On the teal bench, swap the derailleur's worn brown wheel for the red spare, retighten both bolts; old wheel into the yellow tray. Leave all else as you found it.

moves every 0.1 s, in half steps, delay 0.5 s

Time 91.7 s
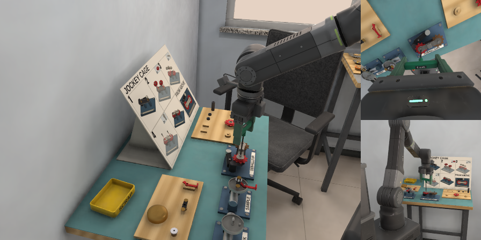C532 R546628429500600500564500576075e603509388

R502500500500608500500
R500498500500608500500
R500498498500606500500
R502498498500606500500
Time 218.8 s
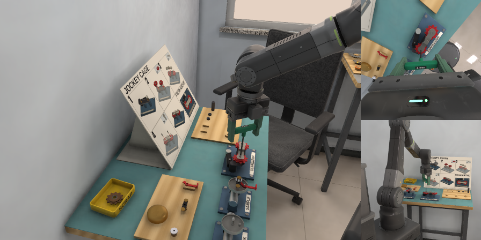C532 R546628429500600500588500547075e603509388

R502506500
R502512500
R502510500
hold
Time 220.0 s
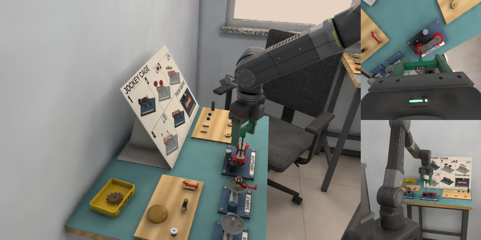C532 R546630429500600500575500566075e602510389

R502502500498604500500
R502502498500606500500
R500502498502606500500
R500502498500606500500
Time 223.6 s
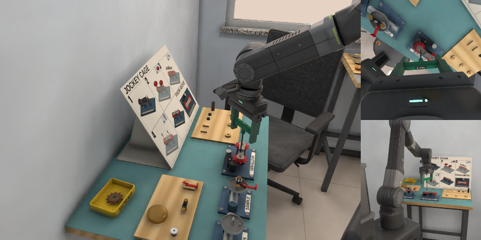C532 R546626432500600500450500586075e603509389

R487500606502480500500
R487498606502480500500
R487498606500478500500
R487500606500478500500
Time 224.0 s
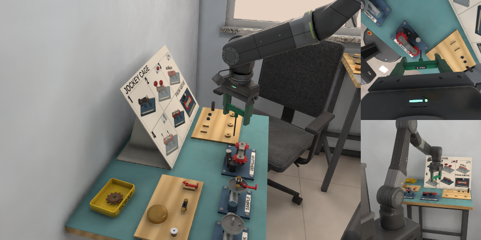C532 R543625452501600499436501577075e599513398

R487500606502478502500
R488498602502478502500
R489498596502480500500
R491502584500480500500
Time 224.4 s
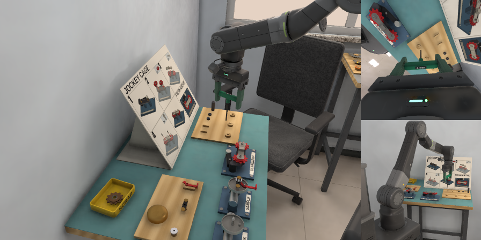C532 R540624476501600500425501566075e592521411

R492502574500478500500
R492506564502478500500
R493510552502478500500
R496514536502480500500
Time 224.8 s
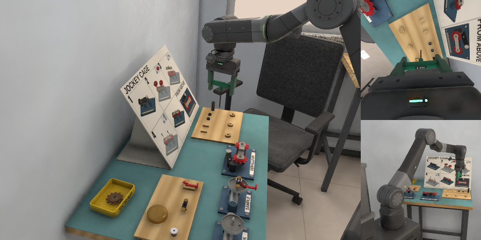C532 R537625499500600500415500552075e587533426

R497518522500480500500
R500516510500486500500
R502510502
R500504498
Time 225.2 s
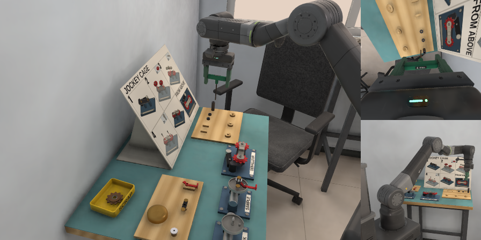C532 R534626515501600500407501537075e582546437

hold
hold
hold
hold
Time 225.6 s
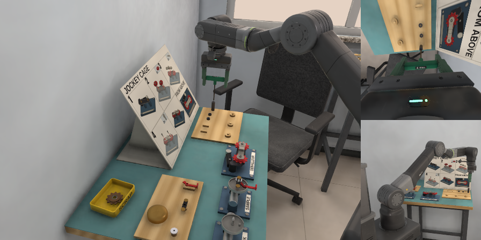C532 R534630520501600500403501526075e581554442

hold
hold
R501498496
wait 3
R500506498
R500514498
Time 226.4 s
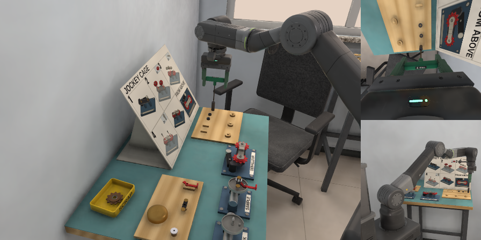C532 R534630520501600500403501526075e581554442

R500512498
hold
hold
R503514497
R501530496
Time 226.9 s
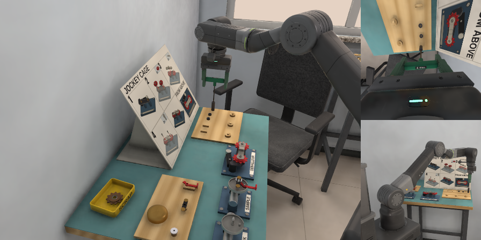C532 R534631520501600500403501526075e580554442

R500534498
R500528498
R500520498
R500512498
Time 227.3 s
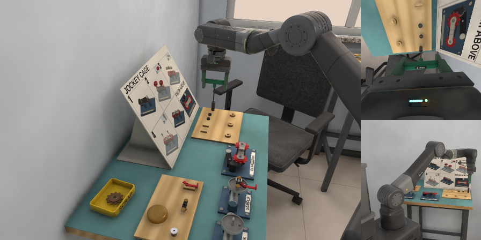C532 R534633520501600500403500526075e580554442

hold
R502500498
hold
hold
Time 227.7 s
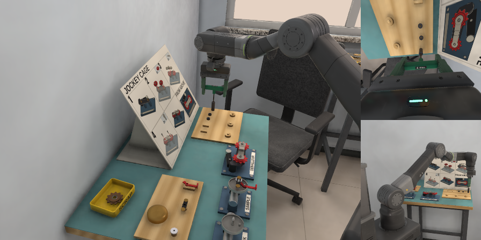C532 R534640520501600500403501526075e579556443

R500500498500498500525
hold
R500500498500500500500
hold
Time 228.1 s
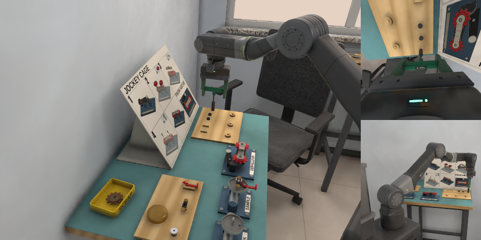C532 R534641520500600500403500526075e579557443

hold
hold
hold
hold
R502474498
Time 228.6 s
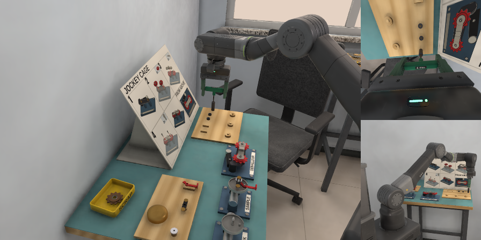C532 R534641520500600500403500525088e579557443

R502452498
R502440498
R501444496
R510452484
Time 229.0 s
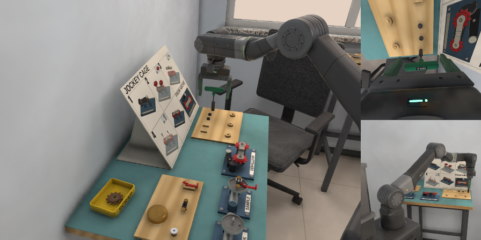C532 R534641520500600500403500525100e579557443

R521462468
R538472449
R550480433
R548484433
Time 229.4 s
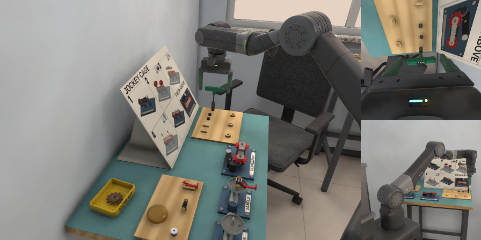C532 R534633520500600500403500525100e580554442

R539490443
R530494458
R521494472
R512496484
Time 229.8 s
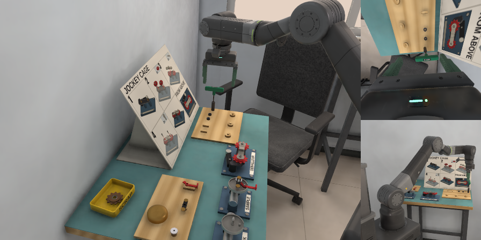C532 R538625513500600500403500525100e585543436

hold
hold
hold
hold
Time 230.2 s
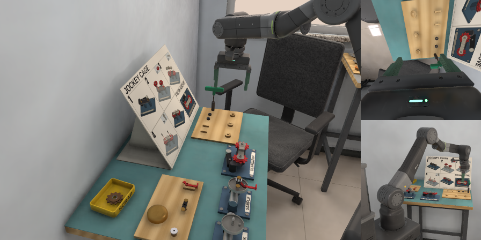C532 R547623501500600500403500525100e592530427

hold
hold
hold
hold
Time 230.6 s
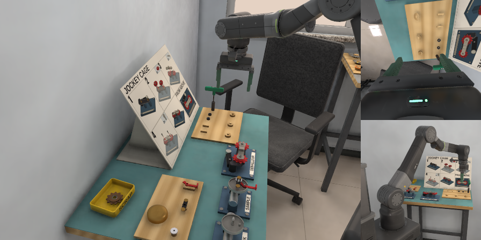C532 R548622499500600500403500525100e593529426

hold
hold
hold
hold
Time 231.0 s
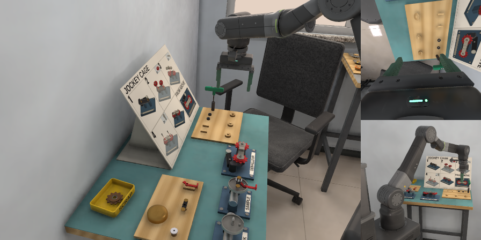C532 R548622499500600500403500525100e593529426

hold
hold
hold
hold
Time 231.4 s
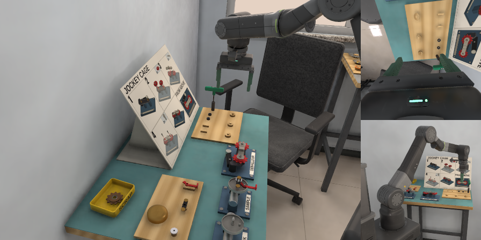C532 R548622499500600500403500525100e593529426

done
